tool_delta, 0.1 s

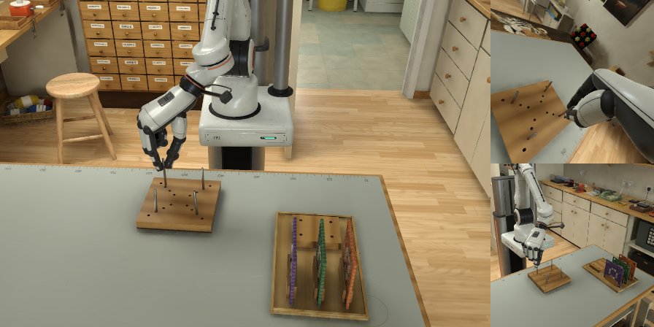R -202 674 995, -7 100 -4, -89 -8 -45, 0, tips 21 55 176, 23 77 179, 9 64 89, -14 61 79, -31 60 72. Base. Camera 772, 0 56 83, 100 -1 0

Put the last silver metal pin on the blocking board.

R500501501t500509497i502491497m500499500r499500500l501500500 B500500500
